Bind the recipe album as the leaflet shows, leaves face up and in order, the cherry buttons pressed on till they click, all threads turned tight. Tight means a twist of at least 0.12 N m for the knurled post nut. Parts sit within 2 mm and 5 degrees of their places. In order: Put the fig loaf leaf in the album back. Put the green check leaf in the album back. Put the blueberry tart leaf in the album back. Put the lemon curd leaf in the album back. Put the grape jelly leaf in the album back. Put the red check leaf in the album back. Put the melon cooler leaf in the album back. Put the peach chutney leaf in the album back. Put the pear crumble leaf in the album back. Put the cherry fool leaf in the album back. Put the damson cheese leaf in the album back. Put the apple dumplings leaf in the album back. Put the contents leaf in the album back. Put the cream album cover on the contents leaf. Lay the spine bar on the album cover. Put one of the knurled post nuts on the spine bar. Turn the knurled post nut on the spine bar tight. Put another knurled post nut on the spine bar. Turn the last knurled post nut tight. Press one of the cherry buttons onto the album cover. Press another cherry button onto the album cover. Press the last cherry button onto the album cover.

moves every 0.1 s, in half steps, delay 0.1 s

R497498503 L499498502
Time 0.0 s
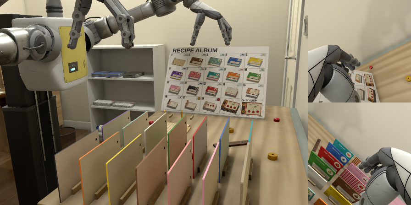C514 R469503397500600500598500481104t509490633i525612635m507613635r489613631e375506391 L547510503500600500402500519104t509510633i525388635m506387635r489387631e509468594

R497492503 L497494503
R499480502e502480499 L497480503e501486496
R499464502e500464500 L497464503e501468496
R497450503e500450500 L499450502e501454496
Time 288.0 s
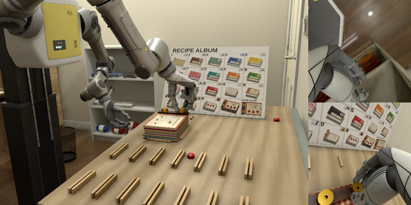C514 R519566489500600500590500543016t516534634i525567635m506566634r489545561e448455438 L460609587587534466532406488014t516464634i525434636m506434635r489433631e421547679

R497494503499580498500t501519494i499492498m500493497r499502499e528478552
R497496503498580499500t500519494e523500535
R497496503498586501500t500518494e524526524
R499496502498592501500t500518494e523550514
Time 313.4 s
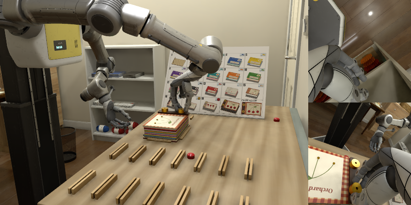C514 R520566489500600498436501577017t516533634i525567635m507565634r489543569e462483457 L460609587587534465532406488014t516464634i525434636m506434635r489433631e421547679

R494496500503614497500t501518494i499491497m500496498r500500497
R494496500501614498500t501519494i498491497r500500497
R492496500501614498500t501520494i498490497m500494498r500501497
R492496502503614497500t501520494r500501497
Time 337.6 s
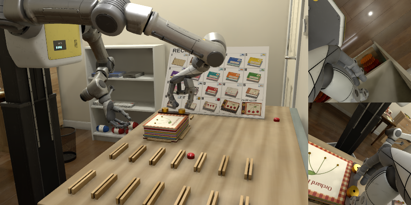C514 R520563489499600500417499555032t515527634i526575635m507574635r489543572e466485465 L460609587587534466532406488014t516464634i525434636m506434635r489433631e420547679

Rt500502500m500499500
Rt500499500i500499500
hold
hold
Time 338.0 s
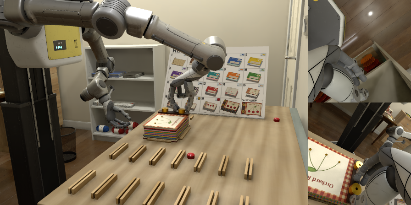C514 R520566489499600500417500555028t515529634i526573635m507573635r489543571e466487466 L460609587587534466532406488014t516464634i525434636m506434635r489433631e420547679

hold
hold
R495498497
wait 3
R498498499501500498500t500503500i500497500m500497500
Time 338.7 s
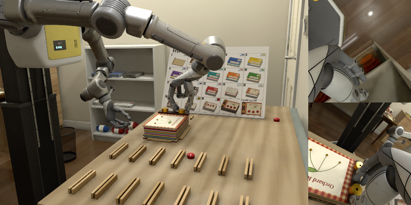C514 R520566489500600500417500555028t515529634i526573635m507573635r489543571e466486466 L460609587587534466532406488014t516464634i525434636m506434635r489433631e420547679

R498498501t501504500i500496500m500495500
Ri500496500
Rt501503500i500496500m500495500
R496496499500502500500t500499500i500496500m500495500
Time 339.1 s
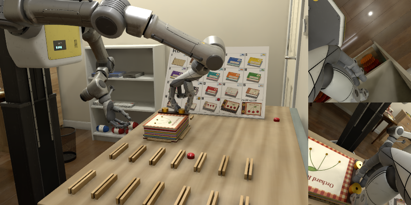C514 R520566489501600500417500555021t515532634i526569635m507569635r489543571e465486465 L460609587587534466532406488014t516464634i525434636m506434635r489433631e420547679

Rt500504499i500498499m500498499
Rt502518495i499493498m500494497r500500498
R498498499500504500500t502524492i498491496m500492495r500500497
R496498499500518500500t502522492i498490497r500500497
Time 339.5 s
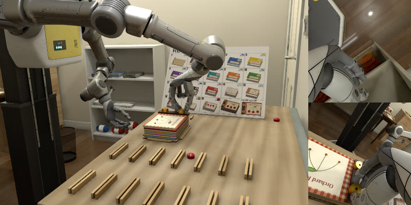C514 R520566489501600500417500556016t516534634i526567635m507565634r489543570e465486465 L460609587587534466532406488014t516464634i525434636m506434635r489433631e420547679

R494498500500532500500t502523491i498489496m499491496r500500497
R493498498500540500500t502526490i498488496m499490496r500500497
R493498498502540499500t503528488i498487495m499489495r500500497
R493500498502526499500t502526490i498489496m500491496r500501497
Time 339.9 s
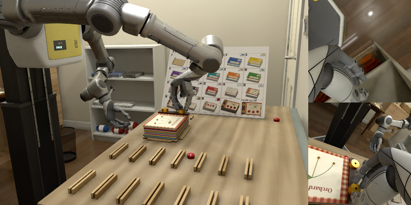C514 R520566489500600500429501570014t516535633i526566635m506564634r489543566e464484460 L460609587587534466532406488014t516464634i525434636m506434635r489433631e420547679

Rt501518493m500491496r500501497
Rt501519493i498492498m500490496
Rt501519493r500501498
R498498499500500500500t501517493i499493498m499491496
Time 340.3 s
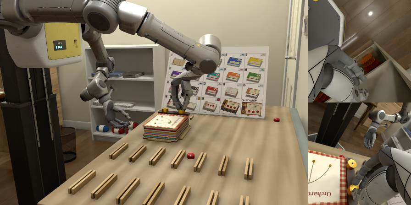C514 R520565489501600500437500577006t517540632i525562634m507563634r489544562e462483456 L460609587587534466532406488014t516464634i525434636m506434635r489433631e420547679

Rt501517493r500501498
Rt501517493r500501499
Rt501517493r500501499
R496498499t501517493
Rt501517493
Rt501517493
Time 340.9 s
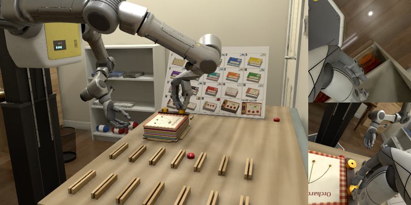C514 R520565489501600500437500577005t517540632i526561634m506562634r489546560e462483457 L460609587587534466532406488014t516464634i525434636m506434635r489433631e420547679

Rt501517493
Rt501517494
R496500499t501513495i498496498m500495497r500500501
R495504497t499502499i499503500m501503500r500498505
R495506497t498490501i501510501m501510501r500498509
R495504497t498486502i501512502m501512502r500500507
R495498497500502500500t497484502i501512502r500499506
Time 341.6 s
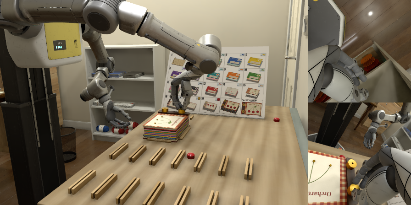C514 R520565489501600500437500577013t517539632i526567634m507568634r489544567e462483456 L460609587587534466532406488014t516464634i525434636m506434635r489433631e420547679

R497490497t497484503i500505501
R497480497t498488502i500501500
R498466499t500499500
R496466501t501503500
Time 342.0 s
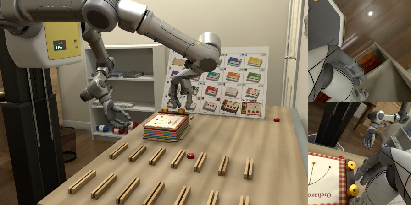C514 R520563489501600500437500578036t514522635i526575636m507574636r489543571e462481455 L460609587587534466532406488014t516464634i525434636m506434635r489433631e420547679

Rt501504500
hold
hold
hold
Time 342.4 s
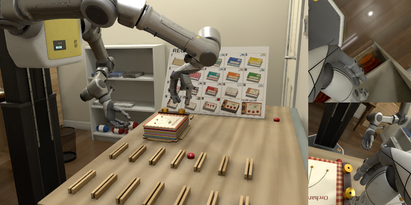C514 R520559489501600500437500578032t515526635i526575635m507574636r489543571e462478455 L460609587587534466532406488014t516464634i525434636m506434635r489433631e420547679

hold
hold
Re503498512
Re506488515 Le502500501
R499498498500506500500
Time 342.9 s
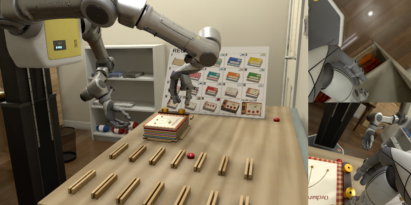C514 R520559489501600500437500578032t515527635i526575635m507574636r489543571e462478455 L460609587587534466532406488014t516464634i525434636m506434635r489433631e420547679

R513498494500534500500
R529498492500568500500
R538498489500588500500
R538500489502590499500
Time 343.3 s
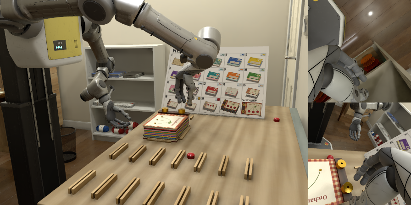C514 R524559488500600499464501593032t515527635i526575635m507574636r489543571e460476453 L460609587587534466532406488014t516464634i525434636m506434635r489433631e420547679

R538500489502590499500
R539498491501592498500e476474461
R541496490499592498500
R539496491499592498500
